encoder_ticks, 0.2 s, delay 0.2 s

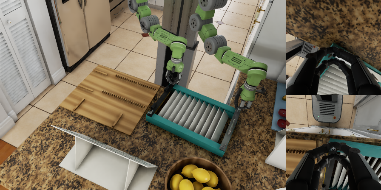R joints -53 -26 84 46 48 -131 5, 314 119 84, 0 0 -100, -11 99 0, 0, tips 18 -4 145, 18 5 146, -18 5 146, -18 -4 146. L joints 50 -18 76 47 131 133 -73, 346 518 85, 1 0 -100, 90 45 1, 0, tips 19 3 146, 18 -6 146, -18 -4 146, -18 5 146. Torso joints 847. Base. Camera 1360 385 1053, -64 -28 -72, -43 90 3
1440,1753,2998,2575,2591,559,2105,0,18,-4,145,18,5,146,-18,5,146,-18,-4,146,2622,1842,2916,2586,3542,3560,1219,0,19,3,146,18,-6,146,-18,-4,146,-18,5,146,847,0,0,2048

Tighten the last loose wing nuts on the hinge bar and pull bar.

1439,1783,2933,2657,2652,471,1538,0,18,26,123,18,-39,109,-18,-39,108,-18,39,109,2620,1878,2827,2693,3473,3658,1780,0,19,-28,122,18,37,110,-18,38,109,-18,-39,108,847,0,0,2048
